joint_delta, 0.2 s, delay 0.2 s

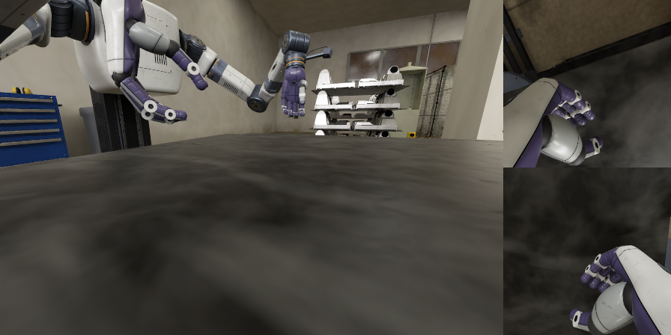R joints 42 38 -27 104 -116 105 -21, 565 -204 793, 42 69 -59, -30 -50 -81, 39, tips 15 20 124, 21 74 125, 4 74 126, -12 74 122, -27 77 110. L joints 44 40 -30 103 65 -103 160, 568 205 790, 42 -70 -59, 30 -50 81, 24, tips 15 -27 124, 21 -66 126, 4 -67 125, -12 -67 122, -28 -69 109. Torso joints 526. Base. Camera 826 -409 767, -57 79 -24, 81 58 0

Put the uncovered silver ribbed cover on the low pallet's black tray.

R500500500497500499498500t500500500i500500500m500500500r500500500l500500500 L501498498497499500499501t500500500i500500500r500500500l500500500 B507473496
